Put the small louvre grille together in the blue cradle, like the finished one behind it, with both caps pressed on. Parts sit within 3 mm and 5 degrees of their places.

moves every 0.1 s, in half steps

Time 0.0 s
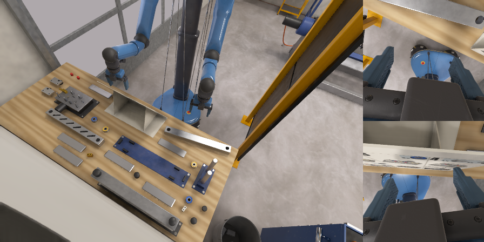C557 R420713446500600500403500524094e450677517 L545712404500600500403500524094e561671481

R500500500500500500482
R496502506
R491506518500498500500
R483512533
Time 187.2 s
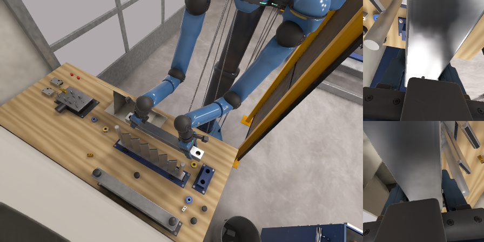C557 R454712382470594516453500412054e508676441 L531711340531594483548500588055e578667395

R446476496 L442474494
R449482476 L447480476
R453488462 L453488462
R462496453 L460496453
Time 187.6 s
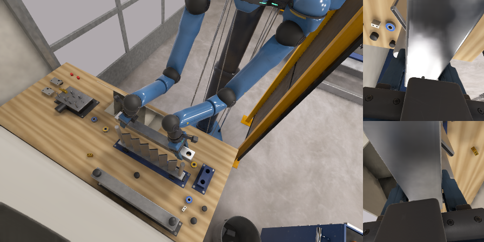C557 R442708378471594516452500412054e501670434 L519707335531594484548500588055e568657389

R474502453 L470502455
R485504464 L483504467
R491504478 L489502478
R498500492
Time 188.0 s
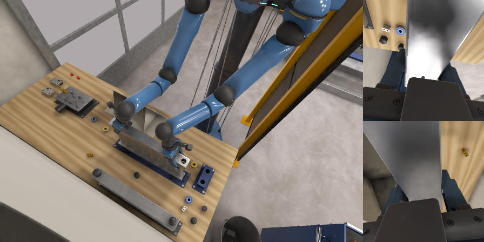C557 R437709370470594517452501412054e496665428 L514709327531594484548499588055e562647383

L498496500
hold
R502500500500498500500
hold
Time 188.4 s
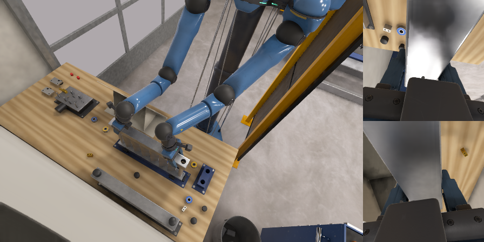C557 R437709370470594516452500412054e496664427 L514709327531594483548500588055e561646383

hold
R504502500 L502498502
R504506502 L502500504
R502508502 L500504504
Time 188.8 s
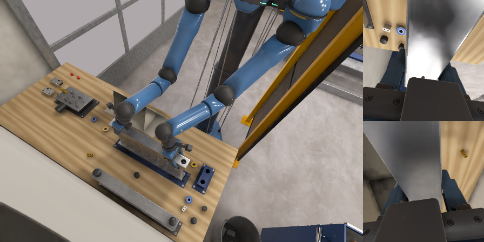C557 R437710369471594516453500412054e496664427 L514710327531594483548500588055e562647383

R502508502 L498506502
R502508502 L498508500
R502512502 L500510500
R502512500 L500512502500498502500
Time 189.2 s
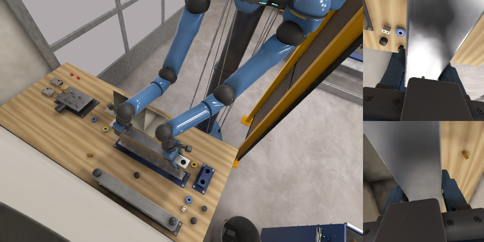C557 R437713369471594516452500412054e496665428 L514712327531594483548500588055e561646383

R500512502 L500510502
L500504502
hold
hold
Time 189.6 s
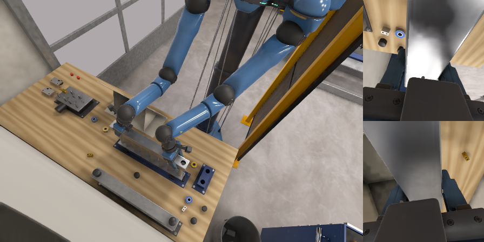C557 R437715369470594516452500412054e497665428 L514714327531594483548500588055e561646383

hold
R502502500 L500502500
R500506500 L500506500
R500506502 L500506502
R502506502 L500504502
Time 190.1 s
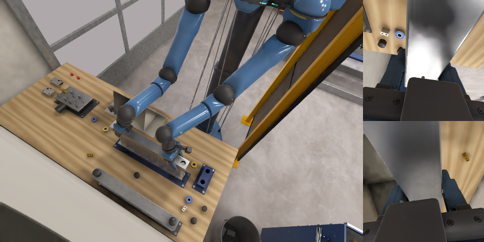C557 R437716369470594516453500412054e497665428 L514716327531594483548500588055e561645383

R502506502 L500504500
R502504502 L500502500
R500502502 L500502502
R500502502 L500502502
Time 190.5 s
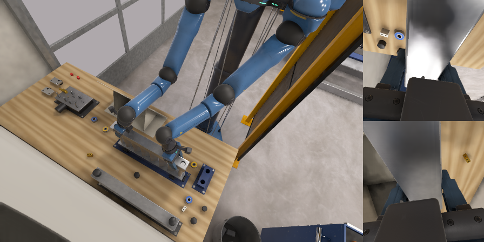C557 R437717369470594516453500412054e497665428 L514717327531594483548500588055e561645382

hold
hold
R502498502 L500496500
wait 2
R502504502500498500500 L500502502
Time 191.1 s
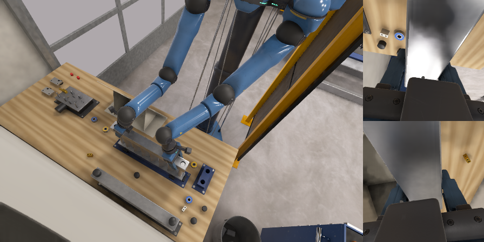C557 R437718369470594516452500412054e497665428 L514717327531594483548500588055e560645382

R502510502 L500508502
R500514500 L500514500
R500516500 L498516500
R502516500 L498516500
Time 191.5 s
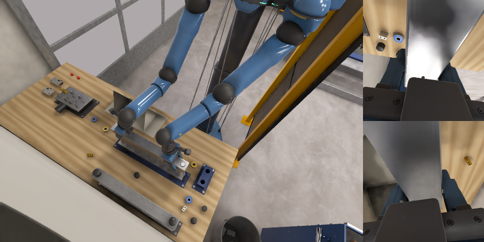C557 R437722369471594516452500412054e497665428 L514721327531594483548500588055e559642381

R502516502 L500514500
R502512502 L500512500
R502510502 L500508502e484462487
R502508502 L500506502
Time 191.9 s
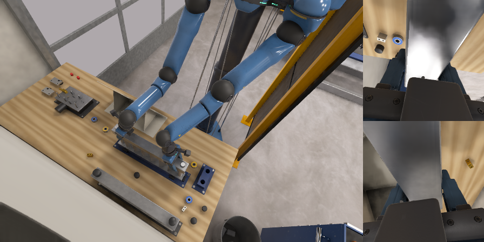C557 R437725369471594516453500412054e497665428 L515724327531594483548500588055e556636379

R500506502 L500504502e494484494
R500504502 L500504502
R500502502 L500502500e506516504
hold
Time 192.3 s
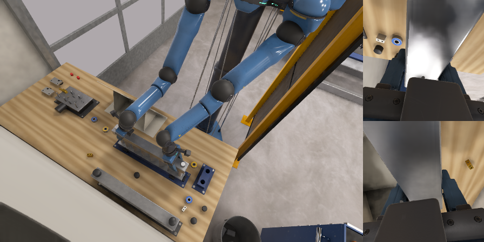C557 R437726369471594516453500412054e497665428 L515725328531594483547500588055e556635379

L500500500500500502500
hold
hold
hold
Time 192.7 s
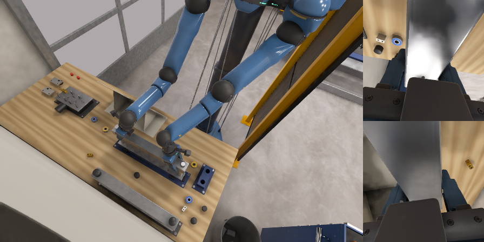C557 R437726369471594516453500412054e497665428 L515725328530594483547500588055e556637379

R500506500 L500504498
R500510500e500506498 L500508498e500506498
R502512502 L500510498
hold
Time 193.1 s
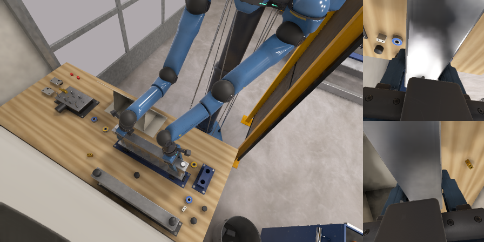C557 R437726370470594515453499412054e497666428 L515725328530594483547501588055e556637379

hold
R500510500
R500506500 L500504500e508520506
R502504502502500500516 L500502500502500500516e514534510
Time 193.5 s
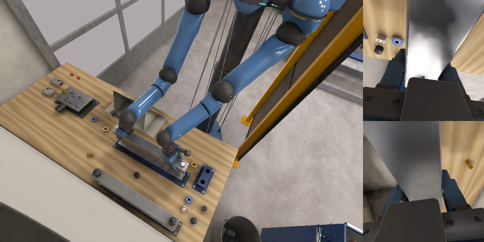C557 R437726369470594516453500412054e497666428 L515725328530594483547500588055e557638380

R502502502 Le512526508
Le506510504
L502500502e504502502
hold
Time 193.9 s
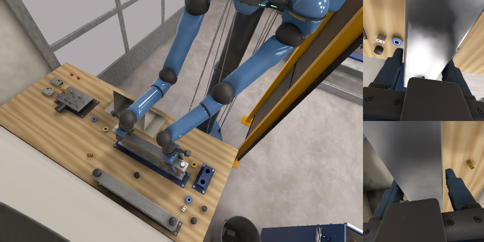C557 R438726370471594516453500412070e497667428 L515725328530594484548500588071e558641380

hold
hold
hold
R500484500 L500486502
R500468500 L500468502
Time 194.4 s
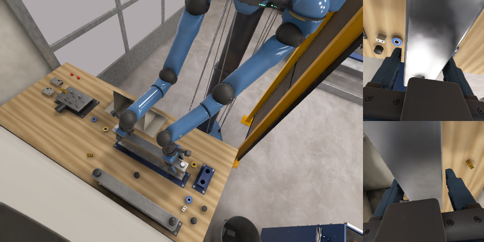C557 R438725370470594516453500412070e497667428 L515724328530594484547500588071e559643381

R500452502 L504454504498496502500
R500438506 L508442502498492504500
R504432510498504500500 L510440498496482508500
R508436512494508498500 L510442492494472510500
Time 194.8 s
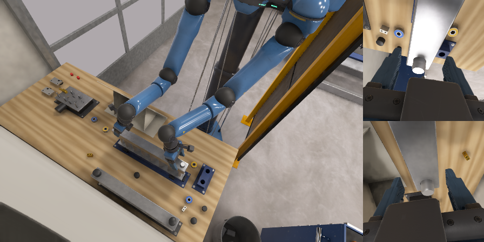C557 R438712371470594515452499412070e497667429 L516712328527595484541504591071e564652384

R510458514488514496500 L512456488494468512500
R515482516482522497500 L513472484494466512500
R519496515480528495500 L513486482494466514500
R521500515478528495500 L513492480494466514500
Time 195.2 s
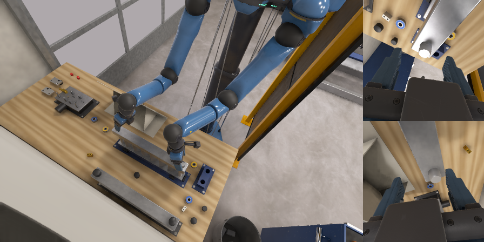C557 R441707374475596507439490422070e498671434 L518705324521597486516511598071e568654382

R521498515476528495500 L515498479494466514500
R523494517476528493500 L515498479492466514500
R525490517478528493500 L515498477492466514500
R527490517480528493500 L513496478494468514500
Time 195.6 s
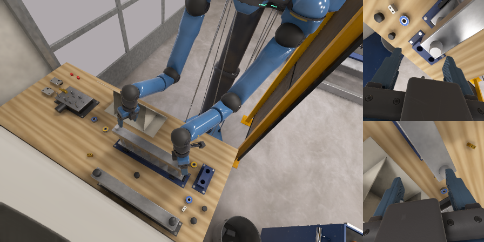C557 R446705377479598494423480439070e502676441 L521705319514598486488516598071e572657381

R527488519478528491500 L515498479494468514500
R527486521478528489500 L515498479492466514486
R529484521478528489500 L515498477492466514500
R531484521480528489500 L513498478494468514500
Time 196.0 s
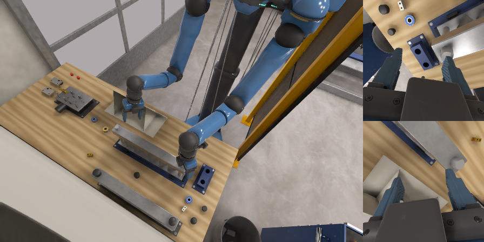C557 R452702381484597481410477462070e506680449 L524704314507598484461517591061e576659380

R533482523480528487500 L513502478494468512500
R535480523478526487500 L513506476492466514500
R537480523478526487500 L511506476492466514500
R537478525479526485500 L511506476494466514500
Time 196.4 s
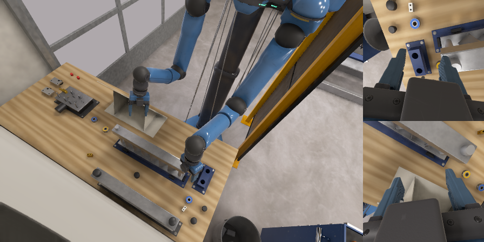C557 R460698386487594468403482485070e512683458 L527705308501598480438516577057e580661379

R541474527479526483500 L511508476494468514500
R543472527479524483500 L511508476492468514500
R541474527481522485500 L511506476492466514500
R535478525485520484500 L511508476492466514500
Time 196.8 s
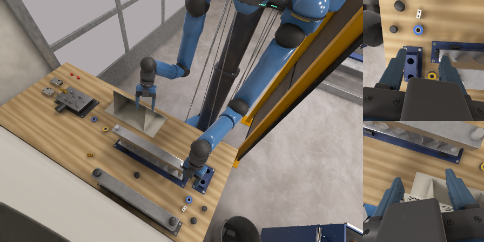C557 R469692392491589456400493506070e518685467 L530707303496597475419511557057e583662378

R527484517488514488500 L513508476494468514500
R518490509492510492500 L513508474494468514500
R508496504 L511508476494470512500
R502498500 L509506480494474510500
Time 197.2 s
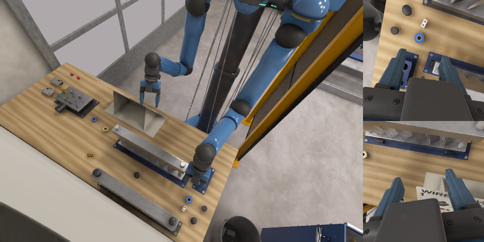C557 R474689394493587451401500515070e522686471 L532709297493595470406504535057e585663378

L506504486494480508500
L504502490496486506500
hold
L502498498
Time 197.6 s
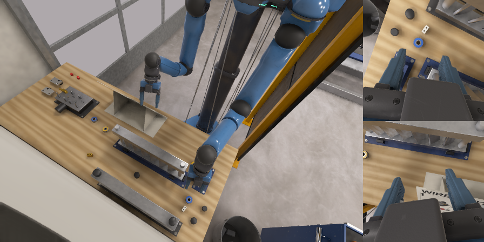C557 R474689394493587451401500514070e522686471 L533710295492594467403500524057e586664378

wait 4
R500500502
hold
hold
R500500500
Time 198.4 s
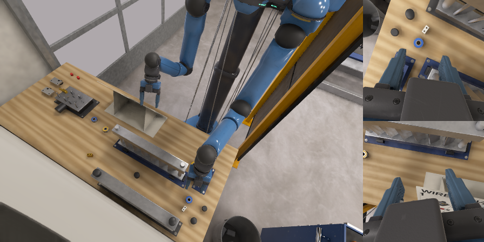C557 R474689394493587451401500514070e522686471 L533710295492594467403500524057e586664378

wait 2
L502500500
L504500500500498500500 B500500499
L508500500 B500500498
L510498500 B501500497
L512498500500498500500 B501500495
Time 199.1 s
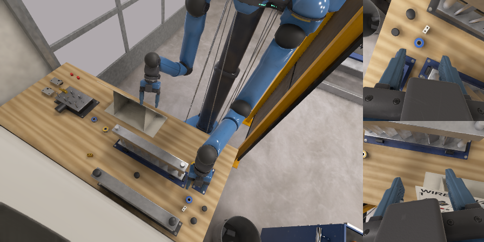C557 R473689395493587451401500515070e522686471 L534710295492594467403500524057e586664378

L514500498 B501499494
L516500497500498500500 B501499494
L520500499500496500500 B501500493
L524500497500496500500 B501500491
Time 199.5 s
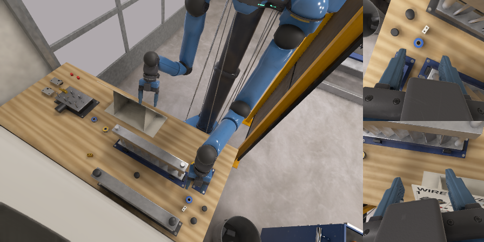C557 R471689397492587451401500517070e521686472 L533710295492594467403500524057e586665378

L528500495500496500500 B502499490
L530500497500496500500 B502499490
L530500497500496500500 B502500489
L534500495500494500500 B502500487
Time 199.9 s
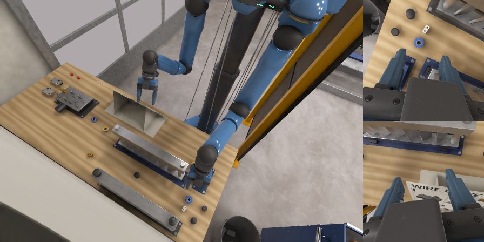C557 R468689400490587451402500520070e521686473 L534710295492594467403500524057e586667378

L536498495500494500500 B502499486
L540500497500494500500 B502499486
L542500497500494500500 B503500485
L542498495500494500500 B503500484
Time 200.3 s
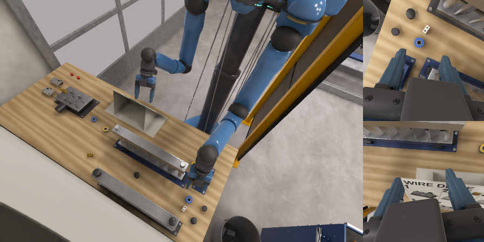C557 R465689404488587452403500524070e521686475 L534710295491594467403500524057e585670378

L546500492500492500500 B503499483
L548502492500492498500 B503499482
L550498494500492498500 B503499481
L552498494500492500500 B503499481
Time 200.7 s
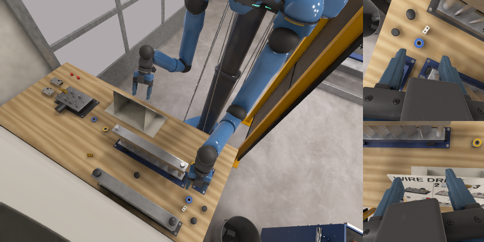C557 R460689410485587452405500530070e520686478 L534710295492594467403500524057e584672378

L554500494500492500500 B504499480
L556500494500492500500 B504499479
R500500500 L556500492500492500500 B503499479
L558500492500492500500 B503499479
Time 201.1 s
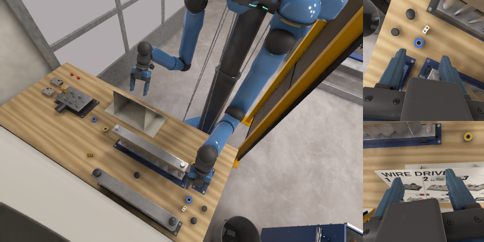C557 R456689417482587453407500536070e520686481 L534710295491594467403500524057e583675378

L560500494500492500500 B504499478
L560498492500490500500 B504499477
L562500492500490498500 B504499477
L564500492500490498500 B504499477
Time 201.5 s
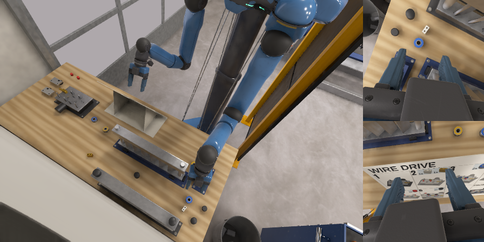C557 R451689425479587455409500542070e519686484 L534710295492594467403500524057e581677379

L564500492500490500500 B504499477
L564500492500490500500 B504499476
L566500492500490500500 B504499476
L566500494500490500500 B504499476
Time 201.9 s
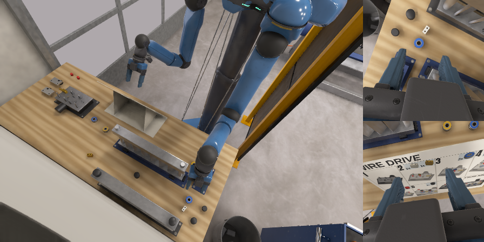C557 R447689433476587456413500549070e520686487 L534710294491594467403499524057e579679379

L566500494500490498500 B504499476
L566500492500490498500 B504499475
L564498490500490500500 B504499475
L566500492500490500500 B505498475
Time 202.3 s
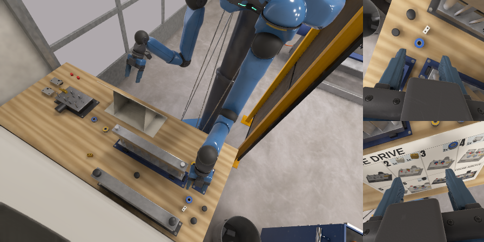C557 R443689442473587458417500555070e520686491 L534710294492594467403500524057e576681380

L566500494500490500500 B505498476
L564500494500490500500 B504499476
L564500492500490498500 B504499476
L566498492500490498500 B504499476
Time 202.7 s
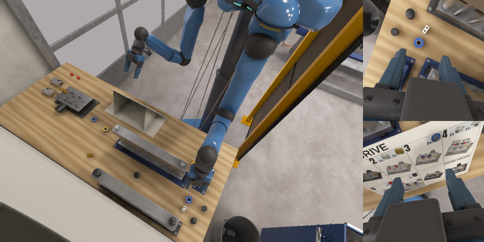C557 R440690452469587461421500562070e520686494 L534710295492594467403500524057e573682381

L566498492500490500500 B504499476
L562500492500490500500 B504499477
L560500492500490500500 B504499478
L560500492500492500500 B504499478
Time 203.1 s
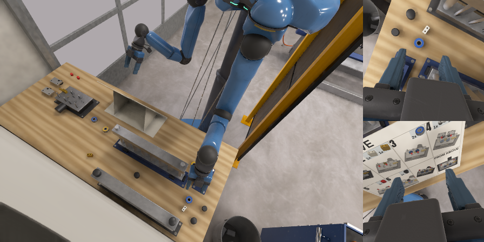C557 R438689461467587463426500567070e521686497 L534710294491594467403499523057e569683382

L560500494500492498500 B504499477
L558500494500490498500 B503499478
L556500492500490500500 B503499479
L556498494500492500500 B503499480
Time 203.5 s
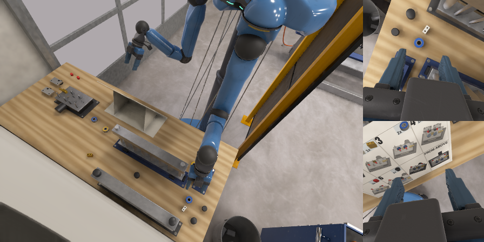C557 R437690469464587465431500572070e522686500 L534710294492594467403499523057e566684384

L554498494500492500500 B504499480
L552500494500492500500 B503499481
L548502492500494498500 B503499482
L546500494500494498500 B503499483
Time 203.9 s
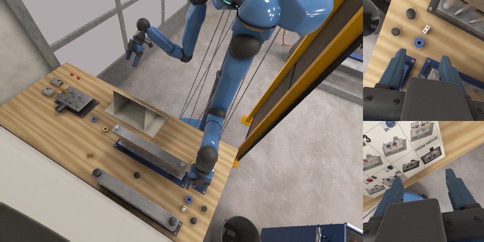C557 R436690477462587467435500576070e523686503 L534710295492594467403500524057e563684385

L546498494500492500500 B503499483
L544498495500492500500 B503500484
L540500495500494500500 B503500485
L538500495500494500500 B502499486
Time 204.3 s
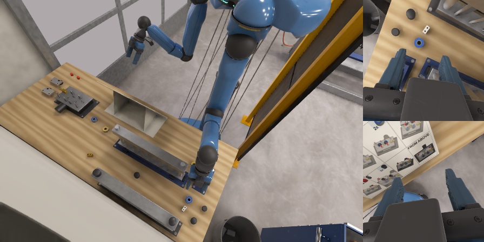C557 R436689483461587469439500579070e524686505 L534710294491594467403499524057e559684385

L536500495500494498500 B502499486
L534500497500496498500 B502500487
L530500497498496500500 B502500489
L528500495500496500500 B502499490
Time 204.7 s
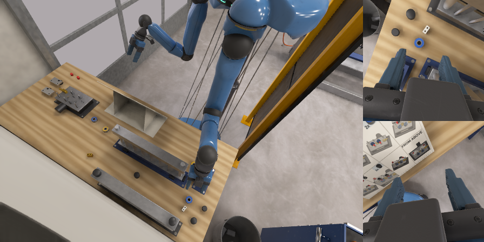C557 R436689489459587471442500581070e525686506 L534710294492594466403500524057e557685386

L526500497500496500500 B502499490
L522498497500496500500 B501500491
L518498497500496500500 B501500493
L518498497 B501500494
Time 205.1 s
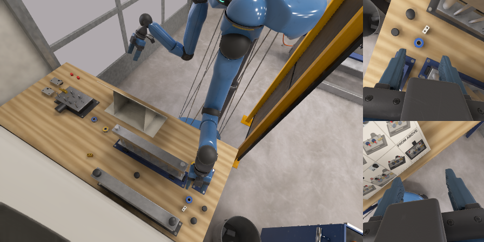C557 R436690492459587472444500583070e525686508 L534710295492594467403500524057e555685386

L516500497500498500500 B501500495
L510500498 B501500496
L506500498 B501499497
L504500500 B500499498
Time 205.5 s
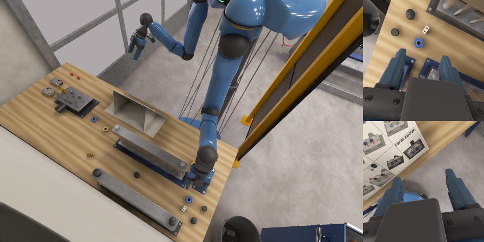C557 R436689494458587473445500584070e525686508 L534710294491594467403500524057e554685387

L504500500500498500500
hold
L502498500
hold
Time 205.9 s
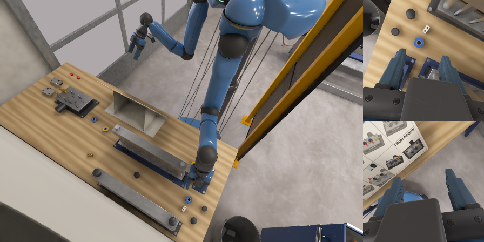C557 R436689494458587473445500584070e526686508 L534710295492594467403500523057e554685387

hold
hold
hold
L502508494500500500496
